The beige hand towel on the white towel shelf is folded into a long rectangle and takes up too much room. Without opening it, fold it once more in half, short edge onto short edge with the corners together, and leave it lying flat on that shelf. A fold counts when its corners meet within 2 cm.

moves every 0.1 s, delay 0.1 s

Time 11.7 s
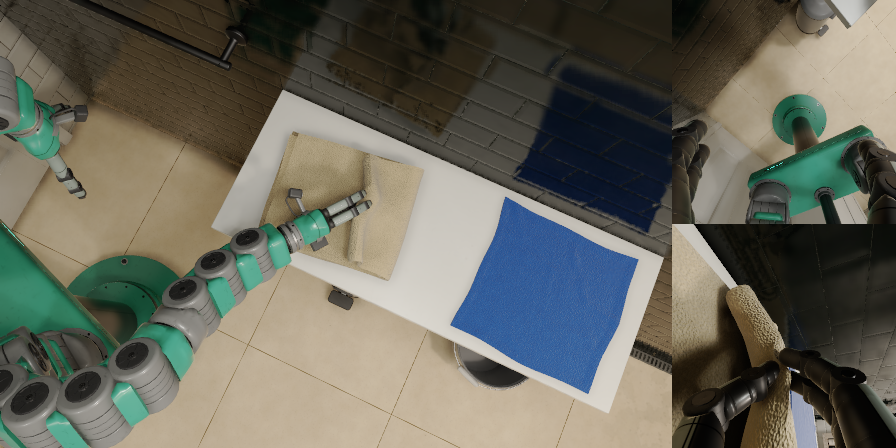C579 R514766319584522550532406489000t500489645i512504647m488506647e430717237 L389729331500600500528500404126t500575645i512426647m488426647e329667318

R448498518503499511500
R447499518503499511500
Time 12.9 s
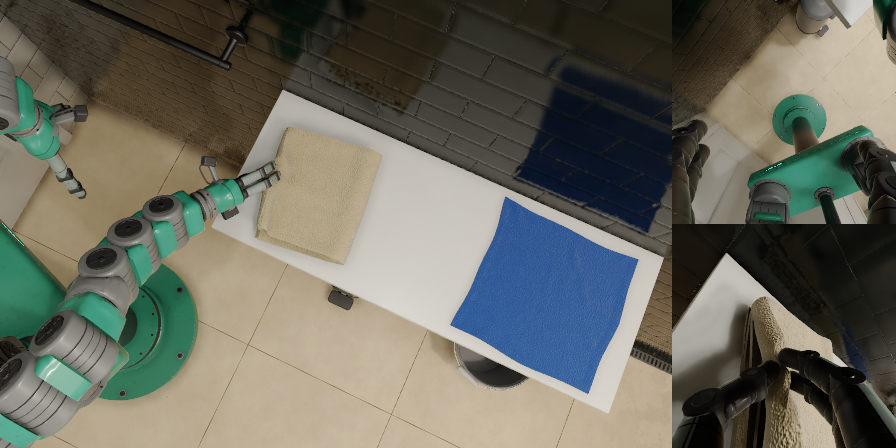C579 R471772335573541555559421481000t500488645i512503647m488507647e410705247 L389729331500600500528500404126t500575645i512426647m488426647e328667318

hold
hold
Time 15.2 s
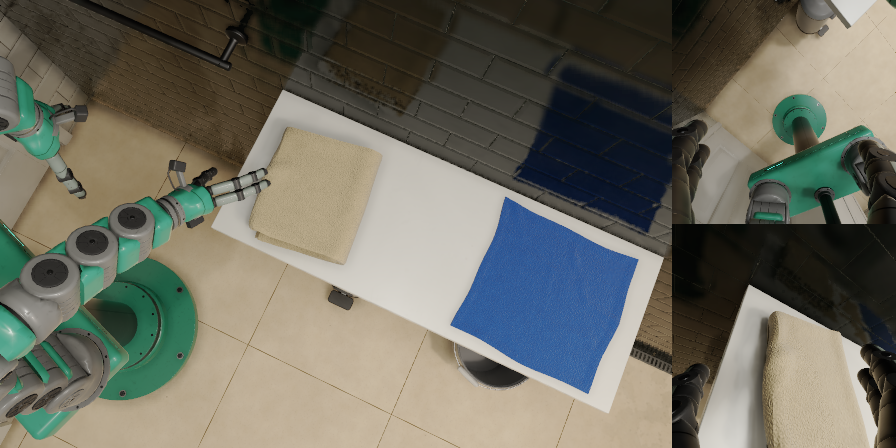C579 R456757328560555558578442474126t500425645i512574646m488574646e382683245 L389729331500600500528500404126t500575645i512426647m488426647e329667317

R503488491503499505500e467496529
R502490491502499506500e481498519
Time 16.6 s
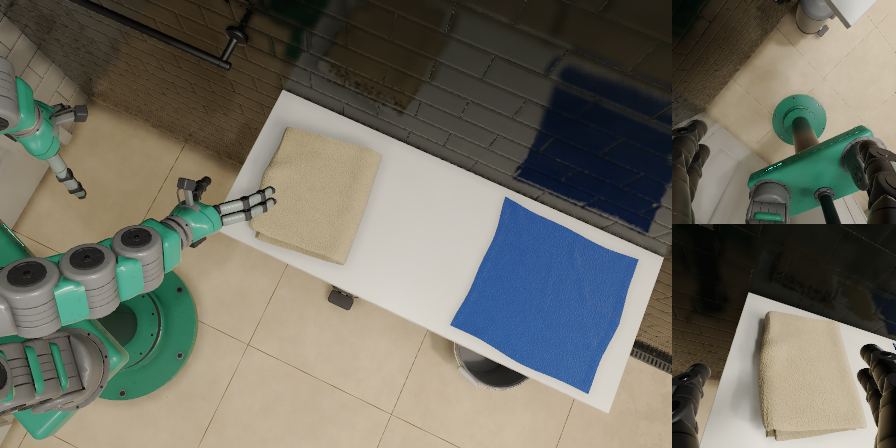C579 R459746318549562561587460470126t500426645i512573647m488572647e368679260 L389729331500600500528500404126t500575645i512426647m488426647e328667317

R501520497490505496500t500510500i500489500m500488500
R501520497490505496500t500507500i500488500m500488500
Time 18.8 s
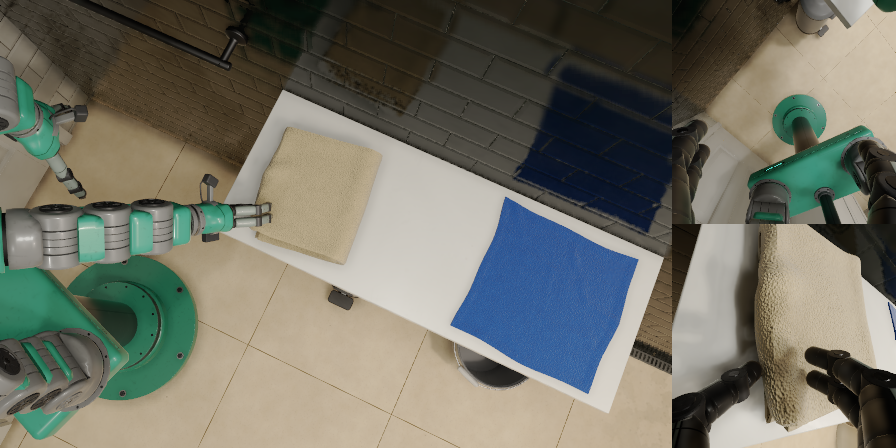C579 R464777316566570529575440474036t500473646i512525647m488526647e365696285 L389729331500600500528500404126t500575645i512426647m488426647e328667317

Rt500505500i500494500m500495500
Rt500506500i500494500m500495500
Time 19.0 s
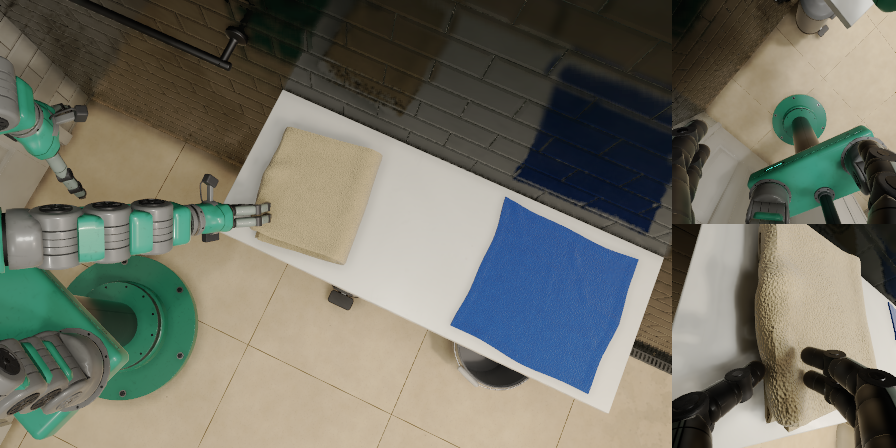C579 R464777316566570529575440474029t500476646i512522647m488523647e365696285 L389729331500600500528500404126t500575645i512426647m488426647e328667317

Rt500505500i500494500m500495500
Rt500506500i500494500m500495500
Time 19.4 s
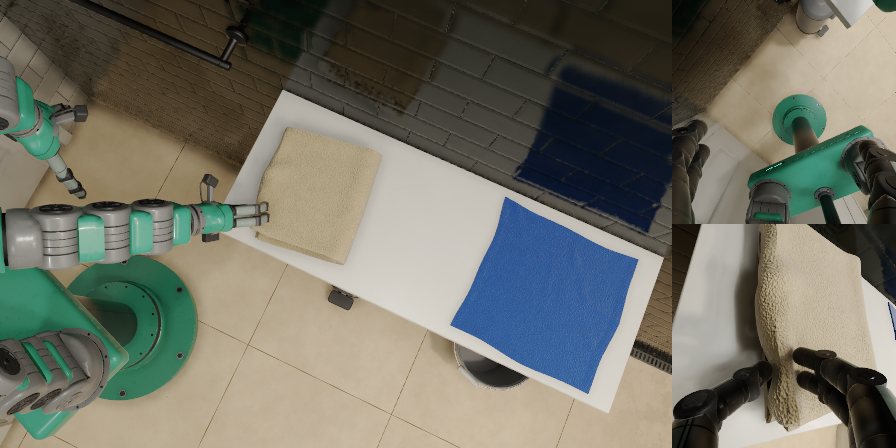C579 R464777316566570529575440474017t500483646i512515647m488518647e365696285 L389729331500600500528500404126t500575645i512426647m488426647e328667317

Rt500506500i500494500m500495500
Rt500506499i500493499m500494499
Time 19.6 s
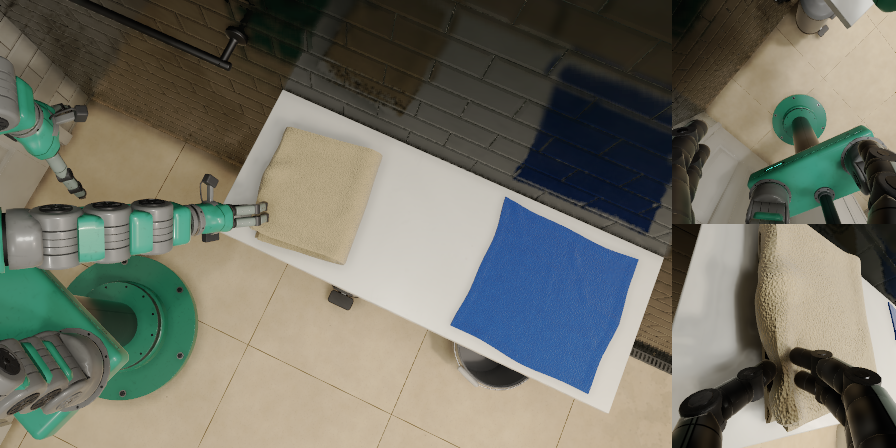C579 R464777316566570529575440474011t500486646i512512647m488516647e365696285 L389729331500600500528500404126t500575645i512426647m488426647e328667318

Rt500507499i500492499m500493499
Rt500503499i500492499
Ri500496498m500493499
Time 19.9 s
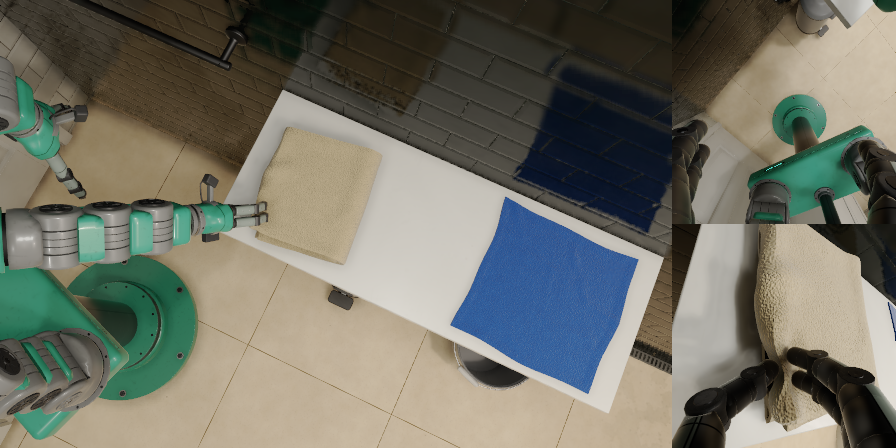C579 R464777316566570529575440474008t500487647i512510649m488513648e365696285 L389729331500600500528500404126t500575645i512426647m488426647e328667318

Rm500492499
Rm500492499
Rm500491498
Rt500510496i500492497m500493497
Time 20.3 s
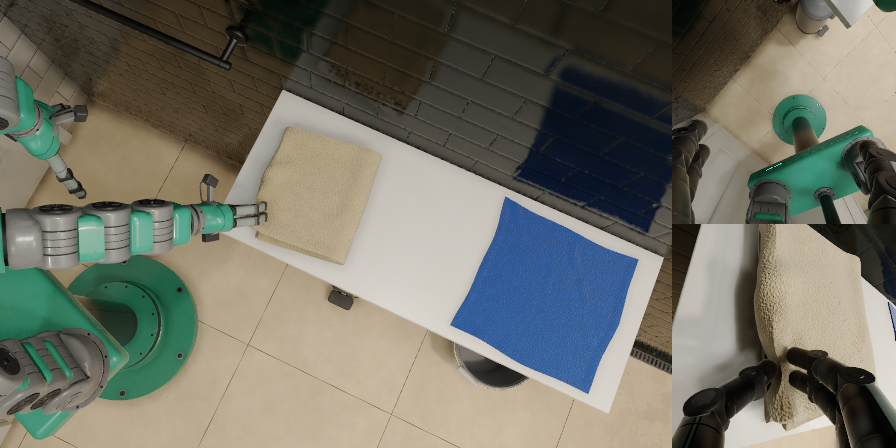C579 R464777316566570529575440474008t500485647i512510648m488510648e365696285 L389729331500600500528500404126t500575645i512426647m488426647e328667317

Rt500519491i500485493m500486493
Rt500528485i500478489m500479489
Rt500528484i500477488m500478488
Ri500478489
hold
Rm500479489
hold
R500500499
R504497498499500498500
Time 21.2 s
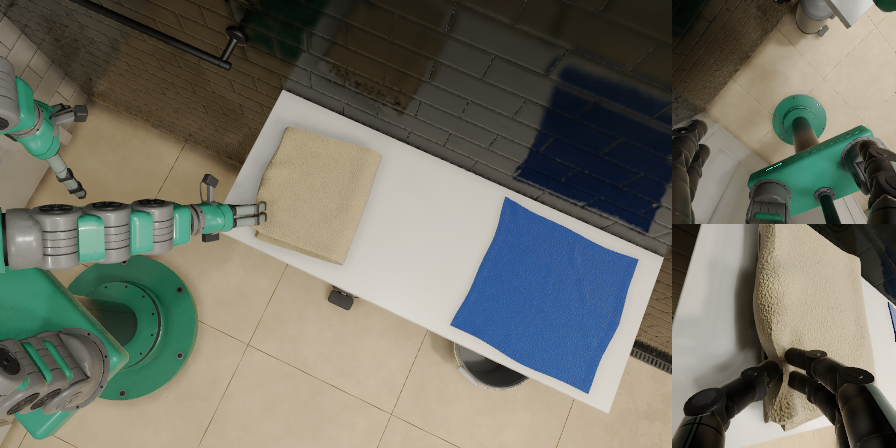C579 R464777316566570529575440474004t500488646i512509647m488509647e365696285 L389729331500600500528500404126t500575645i512426647m488426647e328667317

R507494496498500496500
R504491494497500491500
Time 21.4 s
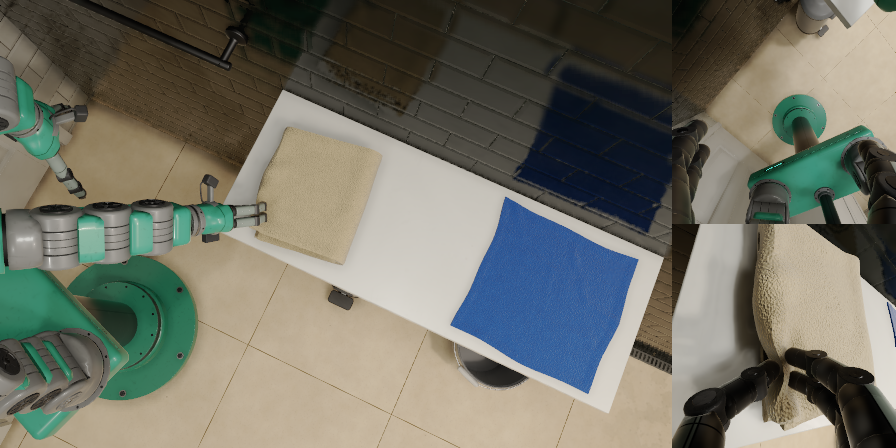C579 R465776315566569528575439475004t500488646i512509647m488509647e365696285 L389729331500600500528500404126t500575645i512426647m488426647e328667317

R499490493496500486500t500527485
R496497495496500488500
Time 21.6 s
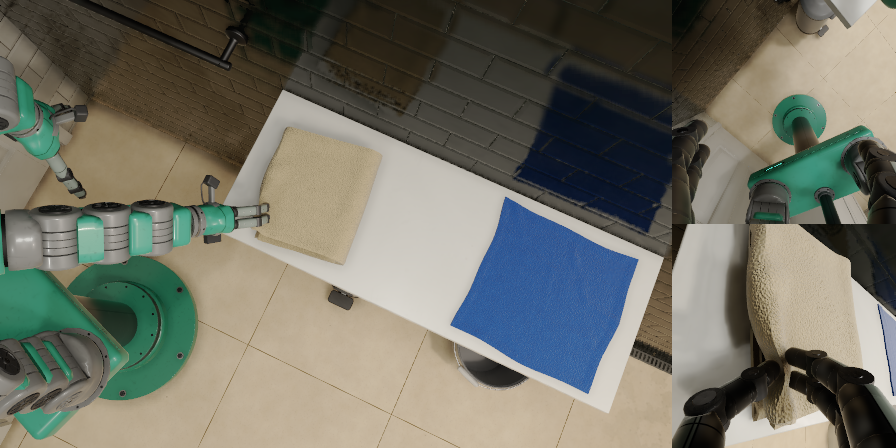C579 R466774314570566527571434476003t500488646i512509647m488509647e364695283 L389730331500600500528500404126t500575645i512426647m488426647e328667318

R496504498497501492500
R498507499
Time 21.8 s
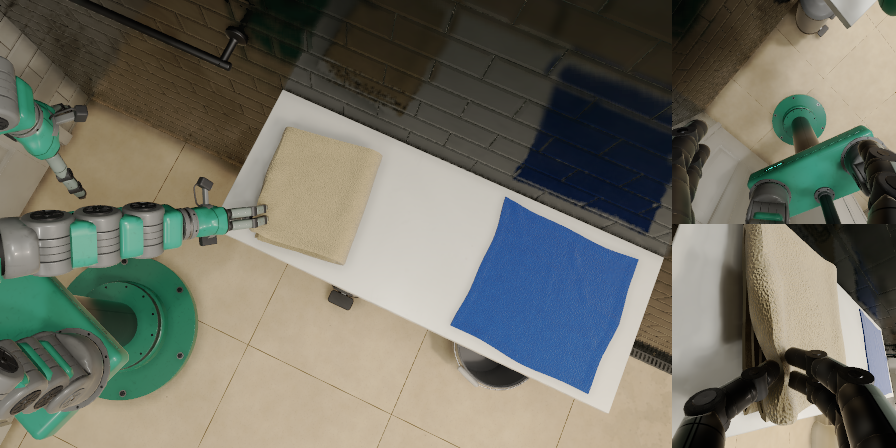C579 R465773313576560526565427478003t500489646i512509647m488509647e365693278 L389729331500600500528500404126t500575645i512426647m488426647e328667318

hold
hold
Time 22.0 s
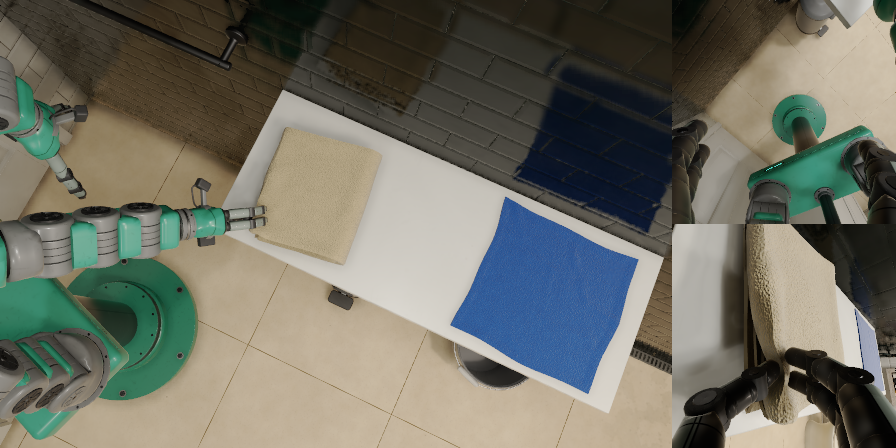C579 R465774313577558525563425479003t500489646i512509647m488509647e367692277 L389729331500600500528500404126t500575645i512426647m488426647e328667318

hold
R499500500t500520491i500484494m500486494
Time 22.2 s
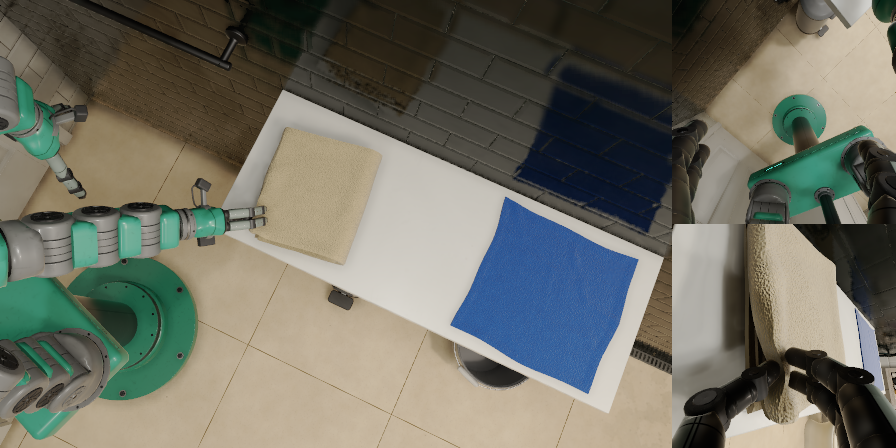C579 R465775313578558524563425479003t500489646i512509647m488509647e367693277 L389729331500600500528500404126t500575645i512426647m488426647e328667318

R499501500t500489505i500515505m500516505
Rt500455505i500541505m500542505
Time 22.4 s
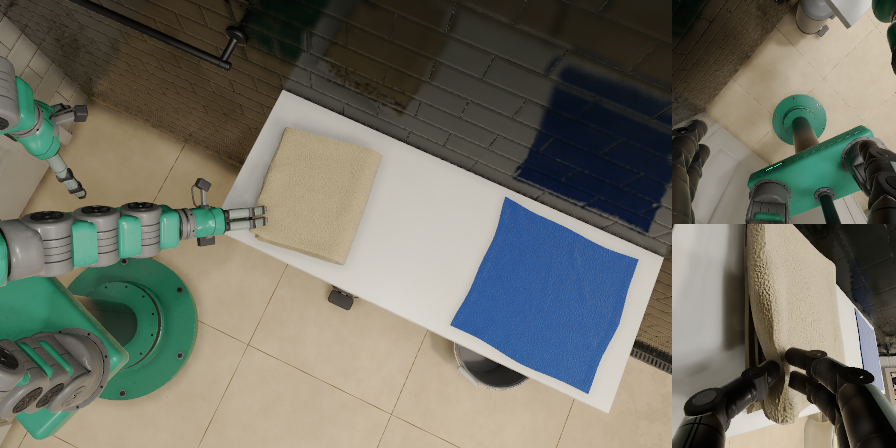C579 R465775313578558524563425479003t500489646i512509648m488509647e366693278 L389729331500600500528500404126t500575645i512426647m488426647e328667317

R500500500t500442501i500553501m500552501
R499499500t500450494i500542497m500541497
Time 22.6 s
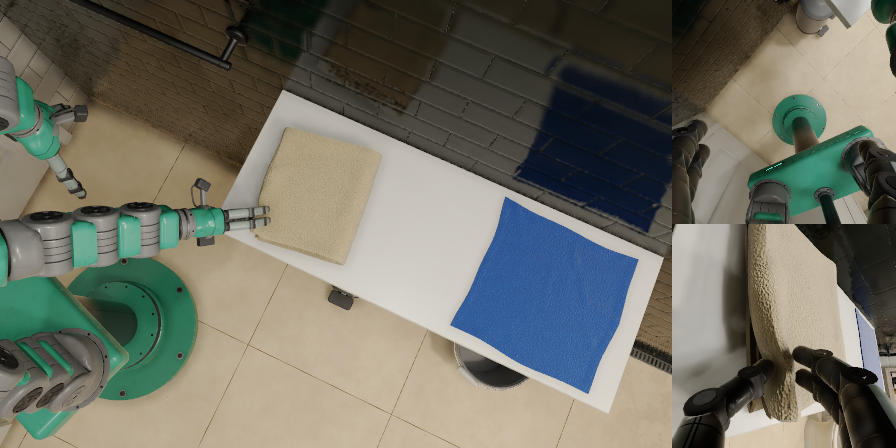C579 R464775313578558524563425479033t500474651i512524652m488525652e366693277 L389729331500600500528500404126t500575645i512426647m488426647e328667318

R497499501t500474493i500531493m500530493
R491501502t500476492i500517495
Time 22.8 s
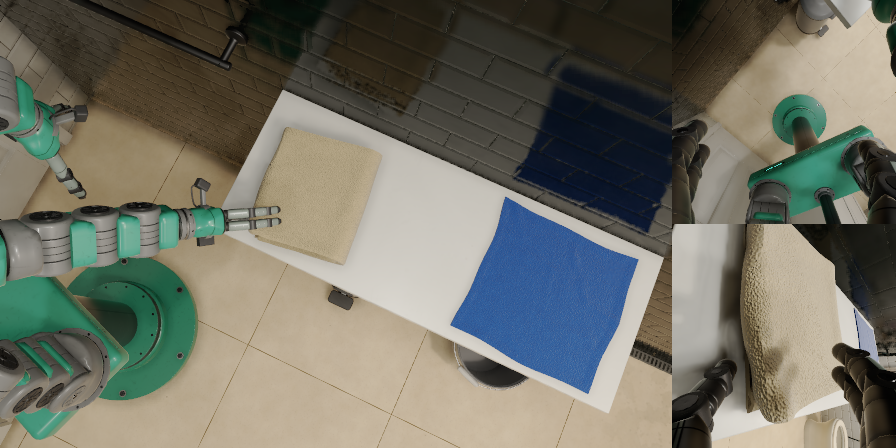C579 R464774313578558524562425478094t500446652i512557652m488557651e366693278 L389729331500600500528500404126t500575645i512426647m488426647e328667317

R486501503t500475491m500509497
R484498502500499502500t500473490
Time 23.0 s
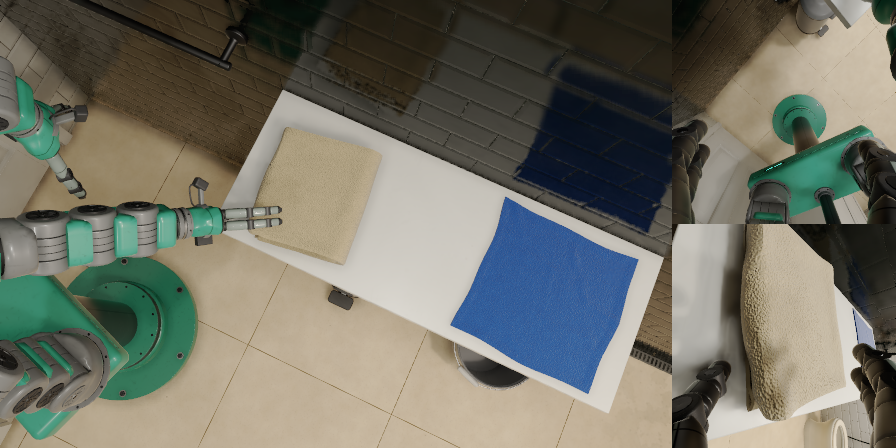C579 R463774313578558524562425478112t500442650i512571648m488571648e363694279 L389729331500600500528500404126t500575645i512426647m488426647e329667317

R485496500501499503500t500472489
R486494498501500504500t500474488
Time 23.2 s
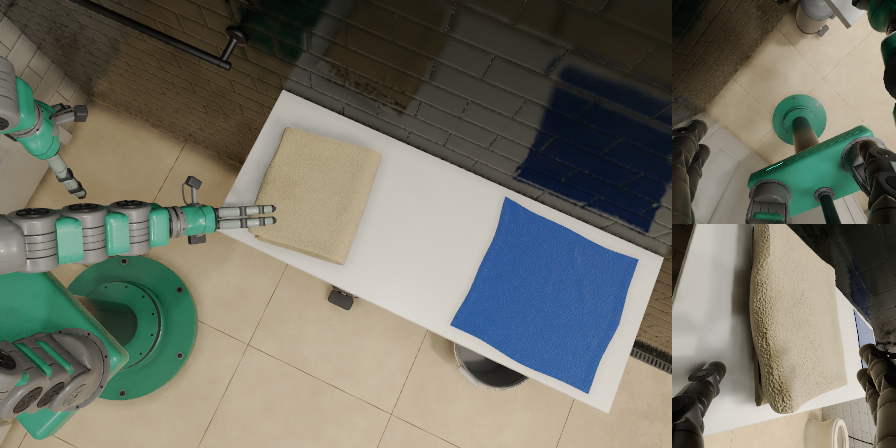C579 R460773313578558525563425478121t500435649i512573647m488573647e356696281 L389729331500600500528500404126t500575645i512426647m488426647e329667317

R486494498500500504500t500480489
R487490497501499505500e480508501
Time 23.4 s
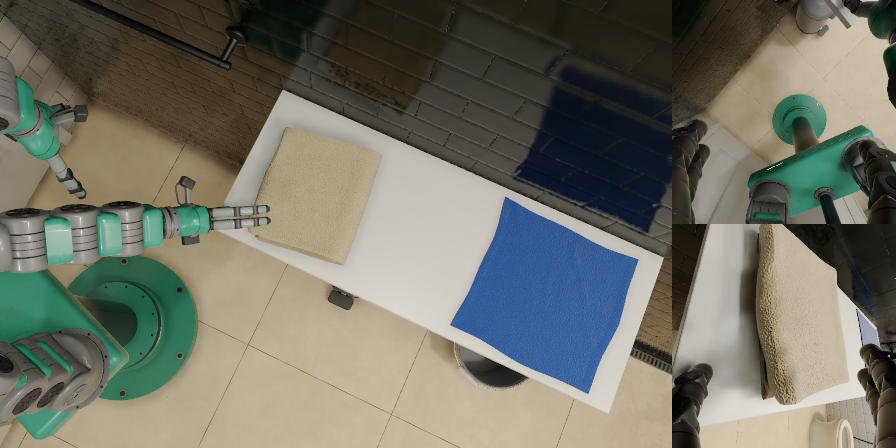C579 R457771313576560525565427477126t500422644i512574647m488574647e350699283 L389729331500600500528500404126t500575645i512426647m488426647e329667317

R487481491503499510500t500502501e491492490
R489472485504500514500t500511507e500478483
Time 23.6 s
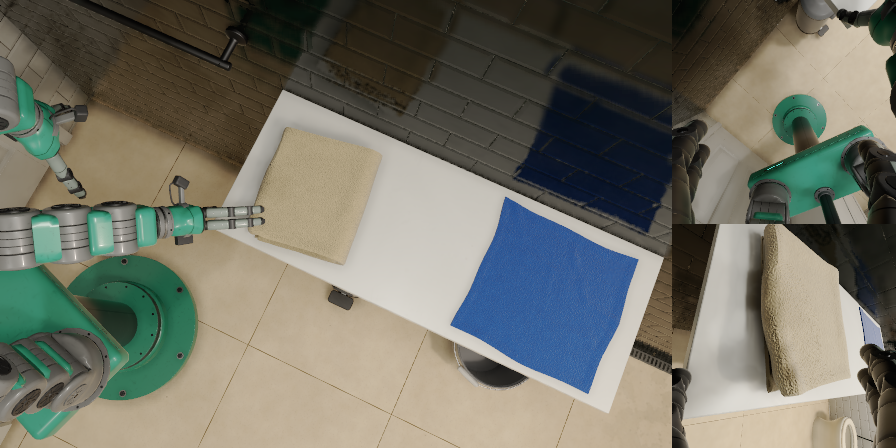C579 R454770313574562526567429477126t500411638i512574647m488574647e345702284 L389729331500600500528500404126t500575645i512426647m488426647e329667318

R492469480504500516500t500512507e510467478
R496470480505500516500t500509505e518462475
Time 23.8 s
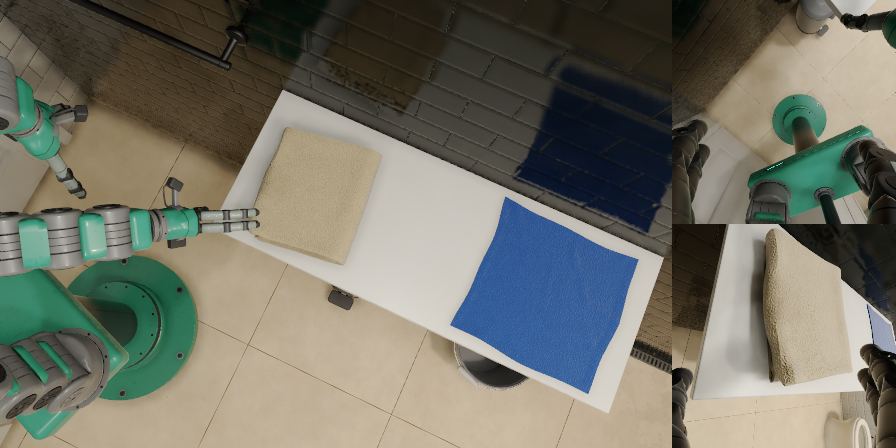C579 R451764310568568528573437475126t500416641i512574647m488574647e344698281 L389729331500600500528500404126t500575645i512426647m488426647e329667318

R500471478505499515500e525461471
R504472478505499514500e529462468
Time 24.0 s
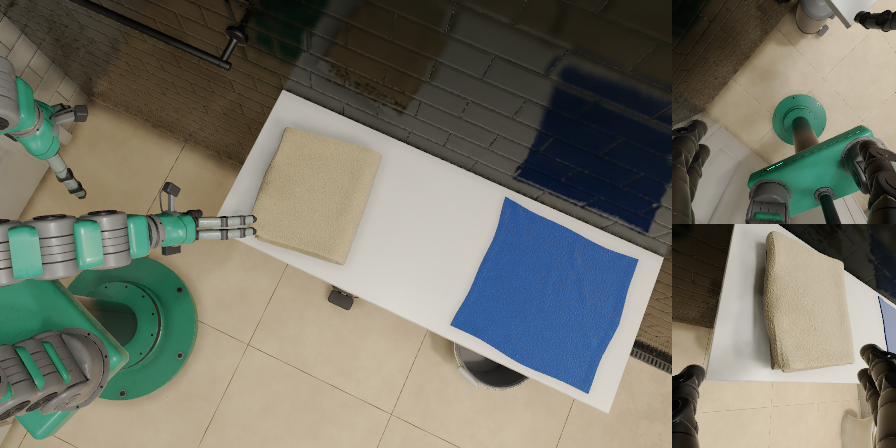C579 R450758306560574530580446473126t500423644i512574647m488574647e347691276 L389729331500600500528500404126t500575645i512426647m488426647e328667318

R508476477504500513500e531467468
R509480480504500511500
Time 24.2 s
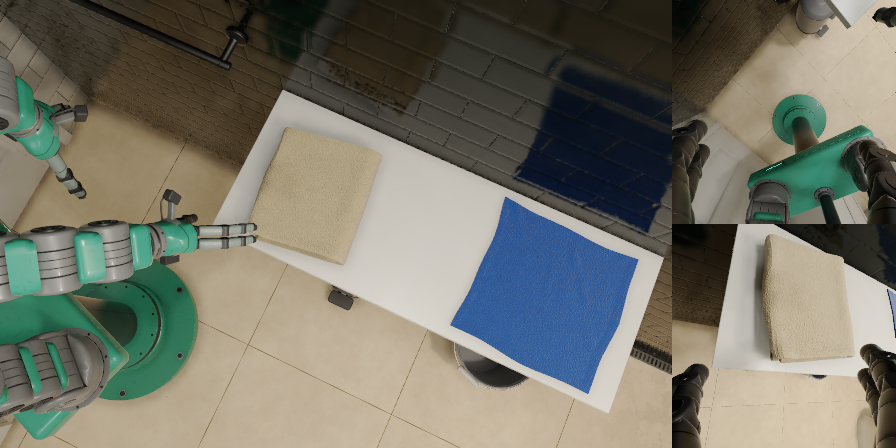C579 R450753302552579532585455472126t500424645i512574647m488574647e352683270 L389729331500600500528500404126t500575645i512426647m488426647e328667318

R506488485503500507500
hold
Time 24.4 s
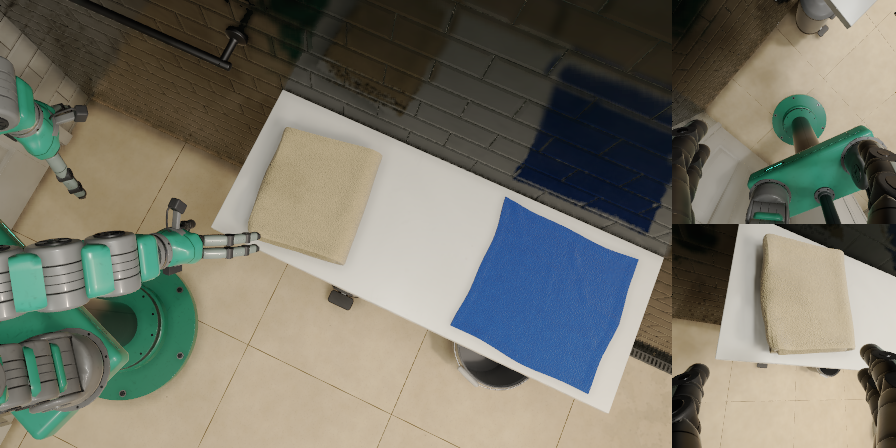C579 R452749297546582534588463470126t500425645i512574647m488574647e358678265 L389730331500600500528500404126t500575645i512426647m488426647e328667318

R501498499
hold
